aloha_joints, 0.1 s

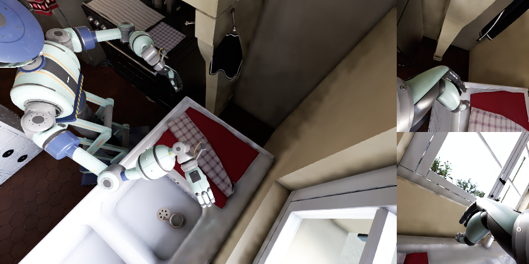R joints 62 41 -36 74 -17 -93 74, 686 -563 1074, 29 -54 -79, 17 -78 60, 25, tips 15 27 124, 21 67 125, 4 67 125, -13 68 122. L joints 71 35 -66 109 55 -72 152, 607 20 1010, 31 -86 -41, -51 -52 69, 21, tips 15 -29 125, 21 -64 126, 4 -64 125, -13 -65 121. Torso joints 370. Camera 607 -625 1842, 8 41 -91, 99 -12 4
[1.237, 0.611, -1.147, 1.894, 0.952, -1.250, 2.652, 0.21, 0.015, -0.029, 0.125, 0.021, -0.064, 0.126, 0.004, -0.064, 0.125, -0.013, -0.065, 0.121, 1.087, 0.707, -0.632, 1.297, -0.288, -1.621, 1.285, 0.26, 0.015, 0.027, 0.124, 0.021, 0.067, 0.125, 0.004, 0.067, 0.125, -0.013, 0.068, 0.122, 0.370]

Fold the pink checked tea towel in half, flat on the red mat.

done
